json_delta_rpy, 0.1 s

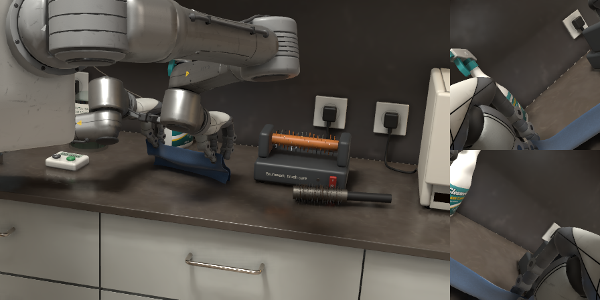R 611 243 979, 37 19 -91, 82 39 41, 0, tips 16 33 133, 24 48 133, 3 49 134, -11 51 132. L 532 392 978, 36 20 -91, -80 -43 -41, 0, tips 17 -40 134, 25 -52 135, 5 -51 135, -11 -51 132. Camera -291 -1160 1529, 52 79 -31, 84 -54 5

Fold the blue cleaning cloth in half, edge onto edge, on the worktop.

{"right": {"position": {"x": -8.9, "y": -5.2, "z": -7.1}, "rotation": {"roll": 0.2, "pitch": -0.5, "yaw": -0.1}}, "left": {"position": {"x": -9.5, "y": -4.1, "z": -7.1}, "rotation": {"roll": 0.2, "pitch": -0.4, "yaw": 0.0}}}
